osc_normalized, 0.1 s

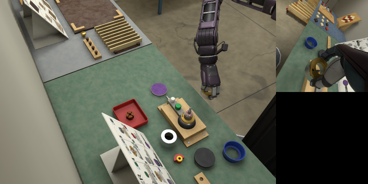R 359 -202 169, 1 0 -100, 31 95 0, 47, tips 13 5 104, 20 65 105, 6 64 105, -9 35 47, -18 35 43. Base. Camera 871 156 861, -31 -55 -78, -87 49 0

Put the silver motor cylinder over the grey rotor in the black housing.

[0.136, 0.028, 0.012, 0.000, -0.001, 0.042, 0.20, 0.000, 0.000, 0.000, 0.000, 0.000, 0.000, 0.000, 0.000, 0.000, 0.000, 0.000, 0.000, 0.000, 0.000, 0.000, 0.000, 0.000, 0.000]
